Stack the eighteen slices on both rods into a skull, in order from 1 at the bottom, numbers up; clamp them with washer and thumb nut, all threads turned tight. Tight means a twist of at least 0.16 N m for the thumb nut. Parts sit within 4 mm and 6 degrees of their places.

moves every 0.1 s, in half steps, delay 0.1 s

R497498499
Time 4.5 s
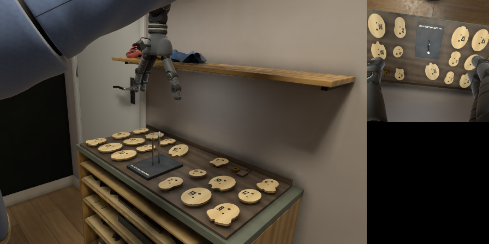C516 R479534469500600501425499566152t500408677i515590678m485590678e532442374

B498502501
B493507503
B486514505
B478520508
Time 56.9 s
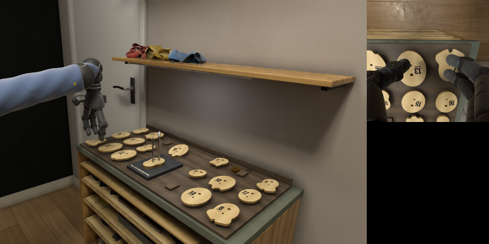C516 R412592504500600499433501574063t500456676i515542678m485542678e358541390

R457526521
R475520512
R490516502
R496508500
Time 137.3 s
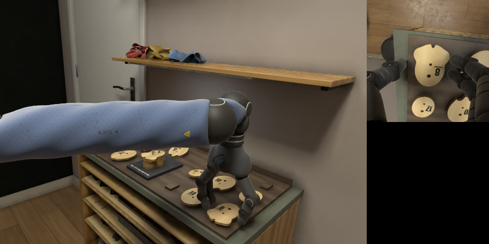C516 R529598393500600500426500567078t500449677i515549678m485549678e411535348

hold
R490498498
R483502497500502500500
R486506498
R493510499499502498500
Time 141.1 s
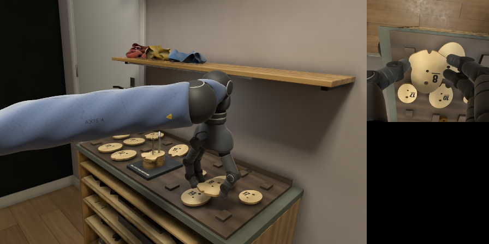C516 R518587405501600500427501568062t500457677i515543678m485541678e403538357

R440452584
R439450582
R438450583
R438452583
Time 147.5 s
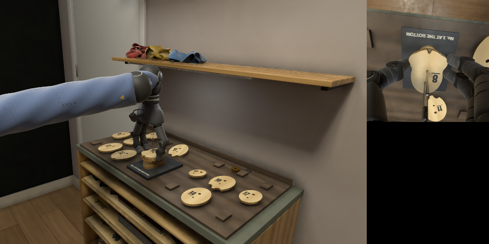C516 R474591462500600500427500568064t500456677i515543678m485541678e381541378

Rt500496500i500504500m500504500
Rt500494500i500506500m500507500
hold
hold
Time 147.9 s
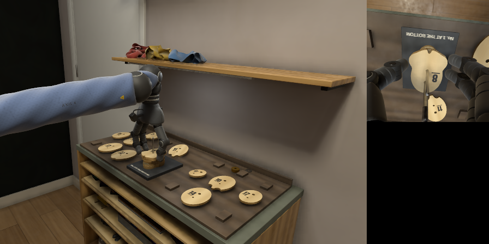C516 R474591462500600500427500568073t500451677i515547678m485546678e381541378

hold
R497494499m500501500
R497480499
R497460499
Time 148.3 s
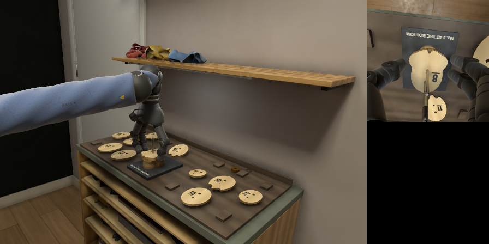C516 R474591462500600500427500568079t500448677i515550678m485549678e381541378

R496436500
R496420500
R496418500
R496424502
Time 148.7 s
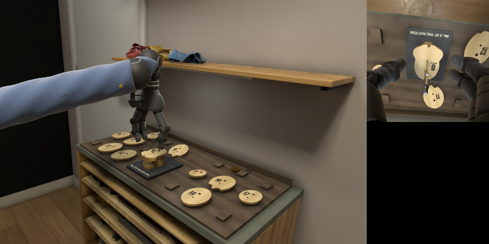C516 R474577462500600501427500568079t500448677i515550678m485550678e379540382

R489442510
R476460520
R457482536
R443496552
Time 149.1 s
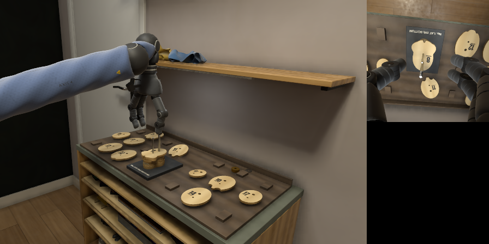C516 R471567465500600500427500568079t500448677i515550678m485550678e377537388

R429506565
R422512568500498500500
R420524565
R424538558
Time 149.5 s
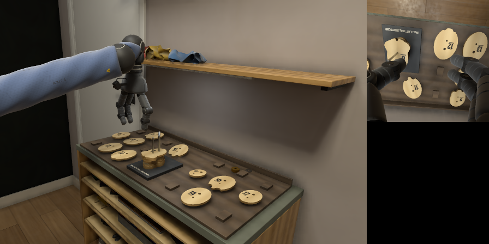C516 R458569477501600500426501568079t500448677i515550678m485550678e372537391

R426550553501498502500
R426554549
R427556546503498501500
R430558544
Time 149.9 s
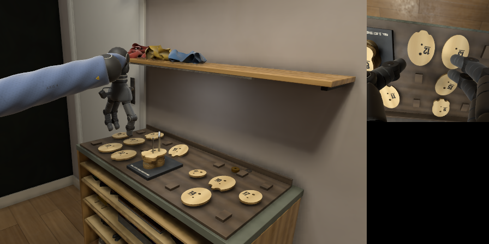C516 R443579489500600499426501567079t500448677i515550678m485550678e367539391

R437552539502498499500
R444546536502496499500
R457538527
R469532519
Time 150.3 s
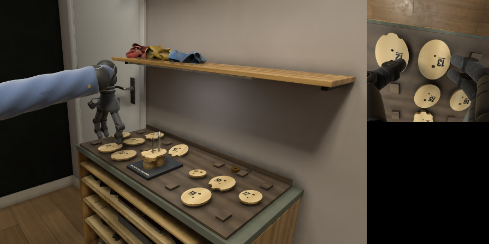C516 R428593499501600499424501565079t500448677i515550678m485550678e364540390

R485524510
R493516503
R497506499
hold
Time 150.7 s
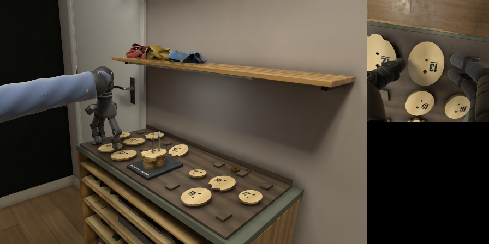C516 R425598501501600499424501565079t500448677i515550678m485550678e364540389

hold
hold
B503499500
B510497500
B518495500
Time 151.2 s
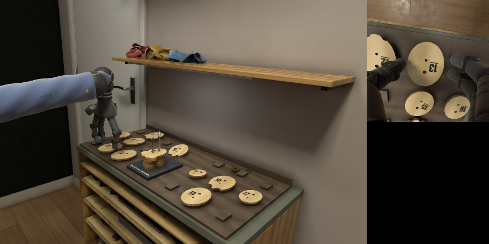C516 R425598501501600500424500565079t500448677i515550678m485550678e365541390

B525494500
B531492499
B537490499
B542489500
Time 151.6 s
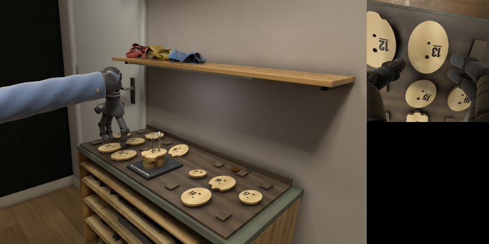C516 R433598508500600500424500565079t500448677i515550678m485550678e373540397

B544489500
B546488500
B547488500
B546488500
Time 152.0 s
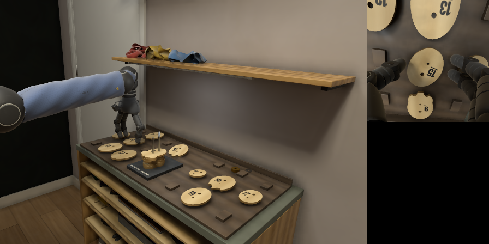C516 R445598520500600500424500565079t500448677i515550678m485550678e386541410

B543489500
B540490500
B536491500
B530492500
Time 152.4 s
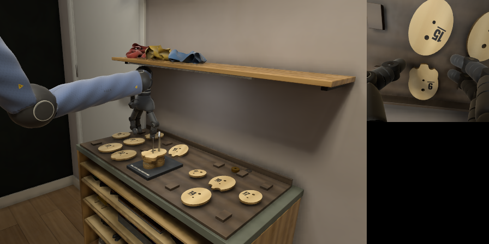C516 R459598534500600500424500565079t500448677i515550678m485550678e399541424

B523494500
B516496500
B508498500
hold
